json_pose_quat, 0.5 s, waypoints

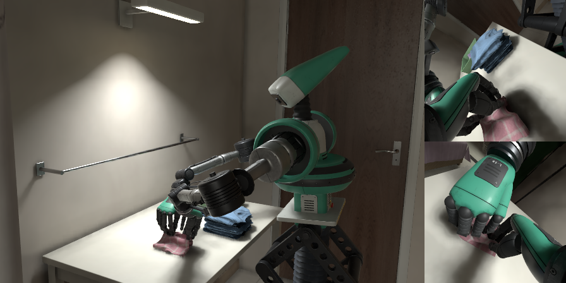R 456 168 864, 1 3 -100, 5 100 3, 0, tips 15 36 125, 21 51 126, 4 50 126, -13 47 122, -28 49 109. L 375 171 864, 22 -6 -97, 6 100 -5, 0, tips 13 -37 125, 21 -54 126, 4 -50 127, -12 -47 121, -27 -49 109. Base. Camera -242 1321 1414, 42 -90 -15, -91 -42 1
{"right": {"position": [0.456, 0.168, 0.864], "rotation": [0.004, 0.027, 0.999, 0.017], "gripper": 0.000, "thumb": [0.015, 0.036, 0.125], "index": [0.021, 0.051, 0.126], "middle": [0.004, 0.050, 0.126], "ring": [-0.013, 0.047, 0.122], "little": [-0.028, 0.049, 0.109]}, "left": {"position": [0.375, 0.171, 0.864], "rotation": [0.110, 0.027, 0.993, -0.026], "gripper": 0.000, "thumb": [0.013, -0.037, 0.125], "index": [0.021, -0.054, 0.126], "middle": [0.004, -0.050, 0.127], "ring": [-0.012, -0.047, 0.121], "little": [-0.027, -0.049, 0.109]}, "base": [0.000, 0.000, 0.000]}

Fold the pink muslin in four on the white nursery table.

{"right": {"position": [0.456, 0.155, 0.853], "rotation": [0.004, 0.027, 1.000, 0.014], "thumb": [0.017, 0.055, 0.118], "index": [0.020, 0.041, 0.121], "middle": [0.005, 0.045, 0.123], "ring": [-0.013, 0.048, 0.122]}, "left": {"position": [0.374, 0.159, 0.853], "rotation": [0.111, 0.027, 0.993, -0.026], "thumb": [0.016, -0.056, 0.118], "index": [0.020, -0.044, 0.122], "middle": [0.004, -0.042, 0.123], "ring": [-0.012, -0.048, 0.122]}, "base": [0.000, -0.001, -0.001]}
